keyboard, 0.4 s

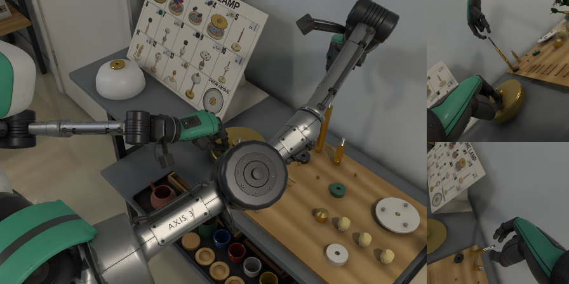R 257 552 742, 1 100 0, 13 0 99, 24, tips 15 28 125, 24 67 125, 6 67 125, -10 40 66, -21 39 60. L 27 746 728, 46 87 19, -80 50 -33, 0, tips 12 -48 119, 16 -53 126, 7 -45 63, -10 -43 56, -22 -41 51. Base. Camera 770, 1 71 71, 100 -1 0

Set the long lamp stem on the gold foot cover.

R> d1 f55 w1 e2 x15 thumb 0 6 0 index 0 -6 0 middle 0 -6 0 L> f4 thumb 0 -1 0 index 0 2 -1
